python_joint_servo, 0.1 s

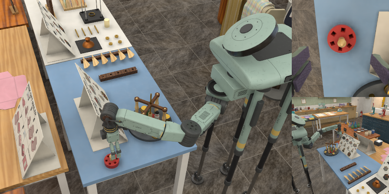R joints -41 104 79 71 80 105 148, 822 45 120, -1 0 -100, 0 -100 0, 100. Torso joints 618. Base. Camera 1081 1018 1430, -29 -66 -70, -92 38 2
arm.servo_j([-0.714, 1.811, 1.380, 1.234, 1.397, 1.830, 2.578])
arm.gripper.move(0.100)
torso.move(0.618)
base.move(0.000, 0.000, 0.000)

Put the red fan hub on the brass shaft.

arm.servo_j([-0.708, 1.788, 1.399, 1.237, 1.419, 1.799, 2.579])
